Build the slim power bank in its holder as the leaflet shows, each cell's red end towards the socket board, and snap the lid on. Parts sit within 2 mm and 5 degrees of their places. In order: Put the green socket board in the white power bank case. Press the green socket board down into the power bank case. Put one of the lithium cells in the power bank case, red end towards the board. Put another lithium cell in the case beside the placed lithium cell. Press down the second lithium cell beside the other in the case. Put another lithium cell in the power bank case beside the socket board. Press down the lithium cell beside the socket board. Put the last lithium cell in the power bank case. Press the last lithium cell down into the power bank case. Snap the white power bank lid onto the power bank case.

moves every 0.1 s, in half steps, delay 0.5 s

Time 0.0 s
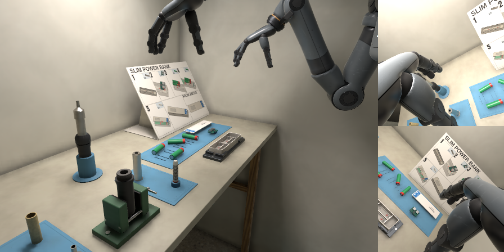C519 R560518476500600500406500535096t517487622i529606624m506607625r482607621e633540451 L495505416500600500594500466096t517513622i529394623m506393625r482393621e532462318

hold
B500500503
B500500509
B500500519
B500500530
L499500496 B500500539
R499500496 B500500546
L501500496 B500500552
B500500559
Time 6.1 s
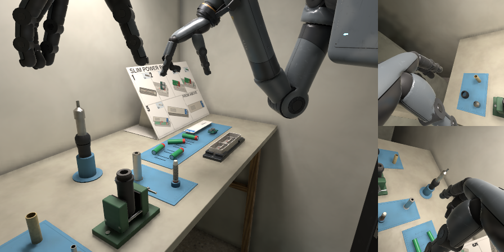C519 R499518415500600500401500486073t517487622i529605624m506549594r487548599e575540427 L471505330500600500599500515096t517513622i529394623m506393625r482393621e550462262

R499510514500498500500t500510502i499485501
R496522530498494500500t500510501i499485497e523502531
R494538552498490500500t500512500i499487490e542498559
R497550571498488500500t500511494i499487485e555496562
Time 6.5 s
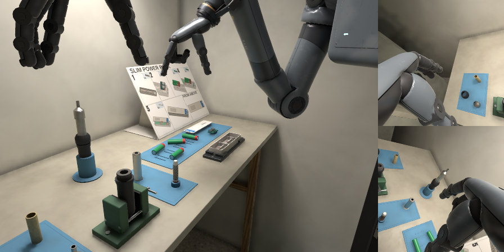C519 R499518415500600500401500486071t517487622i529605624m506544578r487539571e576540427 L471505330500600500599500515096t517513622i529394623m506393625r482393621e550462262

R506558576496486501500t500513488i499489488e564498537
R518562577496486501500t500512485i500496494
R531564573498486500500t500511489i500497498
R541562571498484500500t500502500i500497499r500500499e582486530
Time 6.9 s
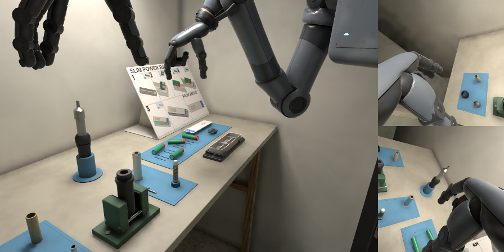C519 R498523421501600500402501481050t517499623i527586621m506544575r487540567e581540434 L471505330500600501599500515096t517513622i529394623m506393625r482393621e550462262

R552558569496484499500t500507501i499489497m500500498r500500497e583482532
R553560571496484499500t500502498i500499500m500499500r500500499e572484516
R547560572496484499500t500501496r500500501
R540562577496484499500m500500501
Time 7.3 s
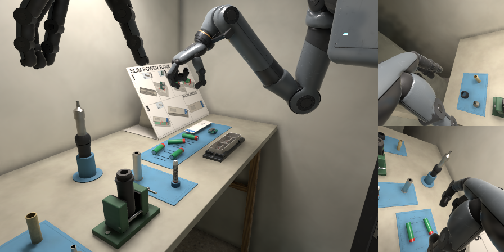C519 R502537438501600497404500471029t517515609i527576609m506544575r487540567e595540440 L471505331500600500599500515096t517513622i529394623m506393625r482393621e550462262

R531566583498484500500t500500499r500500501
R526566587498484498500
R526566587496484497500 L500500500
R527564581496484499500
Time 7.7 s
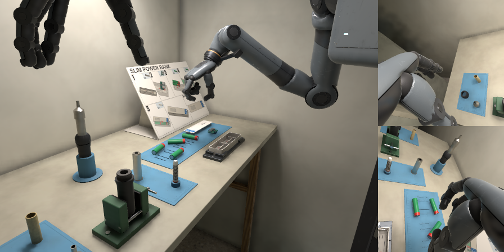C519 R513550454502600494409500459022t517519608i526572608m506543575r487540566e610536445 L471505331500600500599500515096t517513622i529394623m506393625r482393621e550462262

R531562573498482500500
R527556560498482498500e483492527 L500500500
R516544544498484498500
R507532528498486498500
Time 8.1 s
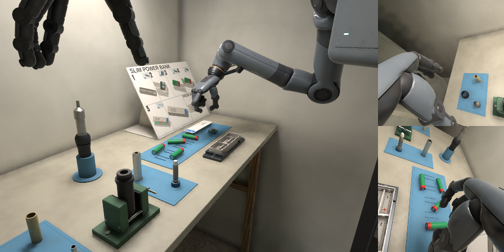C519 R519565473504600492415499447024t517519607i526574609m506544575r487540567e613533451 L471505330500600500599500515096t517513622i529394623m506393625r482393621e550462262

R502522513500490498500
R500510502500492498500
R500502498
hold
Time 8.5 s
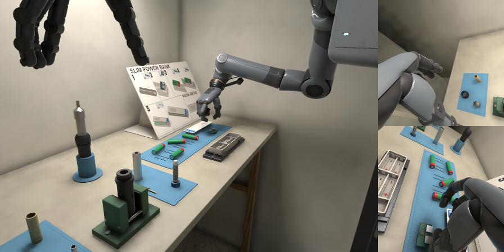C519 R524577486506599490423498436023t517519607i526574609m506544575r487540567e609531458 L471505331500600500599500515096t517513622i529394623m506393625r482393621e550462262

hold
R502508498
R505516497
R505520495
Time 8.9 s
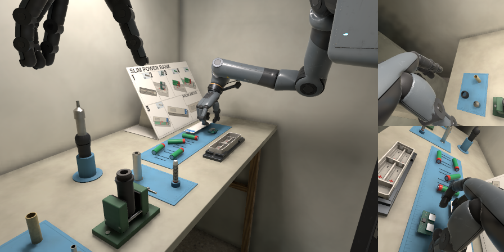C519 R524581488508599490427499432023t517519607i526574609m506544575r487540567e607530460 L471505330500600500599500515096t517513622i529394623m506393625r482393621e550462262

R503520494
R503520496
R500516498t500502500i500498500
R500510500
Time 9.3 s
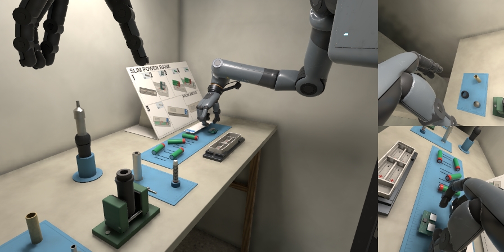C519 R525582487508599490427499432023t517519607i526574609m506544575r487540567e607530459 L471505331500600500599500515096t517513622i529394623m506393625r482393621e550462262

R502506500t500506499i499494498m500500497r500500497
R502506500t500503500i500497500m500499500r500500499
R500506500t500504499i500496499m500500499
R500506498t501508499i500493498m500500498r500500498
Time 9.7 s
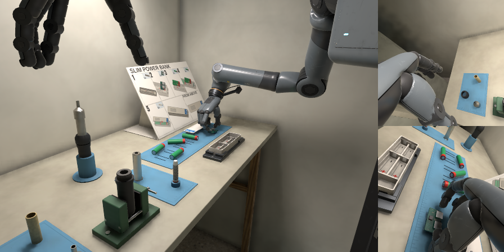C519 R525586487508599490427499432023t517519607i526574609m506544575r487540567e607531458 L471505330500600500599500515096t517513622i529394623m506393625r482393621e550462262

R498506498t501511498i499490496m500500497r500500497 L500500500
Rt501509498i499492497m500500497
Rt501511498i499490497m500500497r500500497
Rt501513497i499488496m500500497r500500497 L498500500
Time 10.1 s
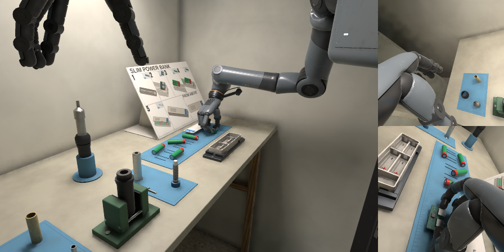C519 R526587487508599491427499432017t517523607i526569608m506543574r487540565e607531458 L471505330500600500599500515096t517513622i529394623m506393625r482393621e550462262

Rt501514496m500500497
Rt501515495i499486494m500500497r500500497
Rm500500497
hold
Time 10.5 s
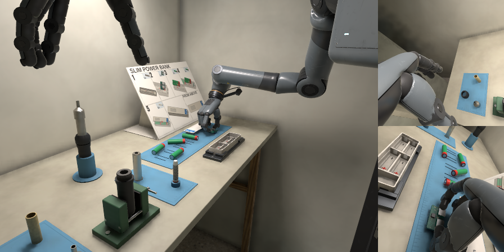C519 R526587487508599491427500432015t517524606i526568608m506544570r487540562e607531458 L471505330500600500599500515096t517513622i529394623m506393625r482393621e550462262

Rm500500497r500501498
hold
hold
Rm500501499r500502499e508492510
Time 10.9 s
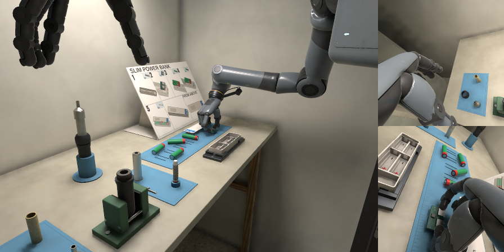C519 R526587487508599491427500432015t517524607i526568608m506544566r487540558e607531458 L471505330500600500599500515096t517513622i529394623m506393625r482393621e550462262

Re522472533
Re529456550
Re528448556
Re522444555
Re514440554
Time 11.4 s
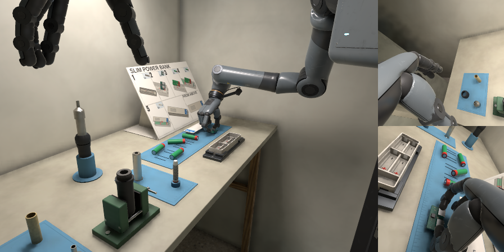C519 R526587487508599491427500432015t517524607i526568608m506544564r487541557e608530459 L471505330500600500599500515096t517513622i529394623m506393625r482393621e550462262

R500508500e508438553 L497502504
Re501436549
Re493436546 L498500502
R500506500500502502500e491444535
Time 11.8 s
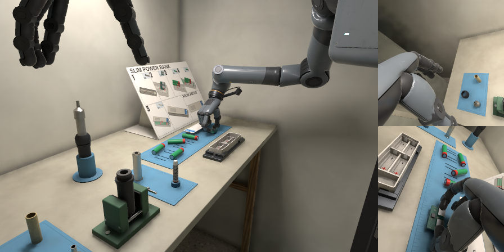C519 R525587487508599491427500432015t517525607i526568608m506545563r486543556e613519471 L471505330500600500599500515096t517513622i529394623m506393625r482393621e550462262

R502502500500504502500e501468516
R503498496500510502500
R505486493504520503500
R511476488507530505500
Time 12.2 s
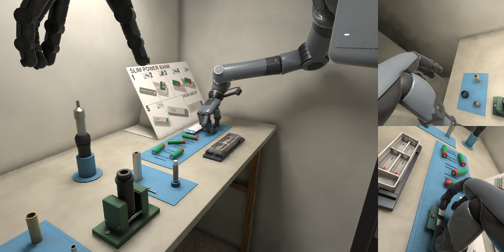C519 R525587487508599491427500432015t517525607i526568608m506545563r486543556e613505483 L471505330500600500599500515096t517513622i529394623m506393625r482393621e550462262

R518468481511542506500
R523466476513550505500
R524472472511552504500
R522478472511550506500
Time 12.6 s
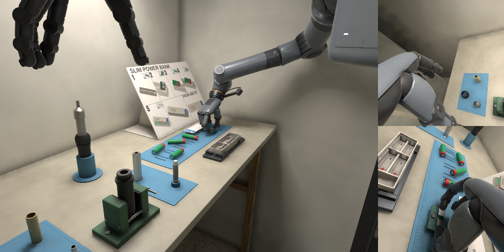C519 R526587486507599491423500437015t516525607i526568608m506545563r486543556e616499485 L471505330500600500599499515096t517513622i529394623m506393625r482393621e550462262

R522484470513552505500
R524488468516556501500t504515495
R527492465516560499500
R530498463517562495500 L501500496
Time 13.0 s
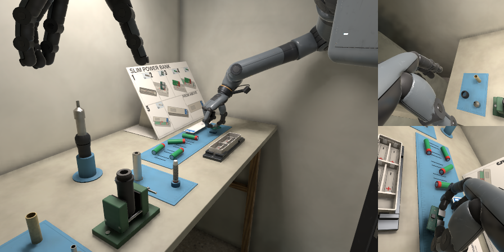C519 R530580483502600499406501465015t516525607i526568608m506545563r486543556e631491481 L471504330500600500599500515096t517513622i529394623m506393625r482393621e550462262

R528502463518562493500e503566370
R528504463516562491500e495538420
R524506468512554490500e491522464
R521508476510546492500e485516491
